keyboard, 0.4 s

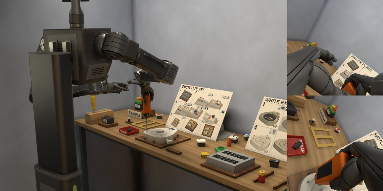R -5 444 2029, -2 100 -1, 24 1 97, 36, tips 1 19 103, 17 67 108, 8 69 106, -11 67 102, -23 69 92. L -106 357 2020, 96 25 9, 7 7 -99, 70, tips 12 2 104, 20 -81 105, 5 -81 105, -8 -34 55, -18 -33 50. Base. Camera 669, -1 20 98, 100 3 0

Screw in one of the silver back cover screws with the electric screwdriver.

R> d2 r4 q13 x14 thumb 1 0 -1 middle 0 -3 -2 ring 0 1 0
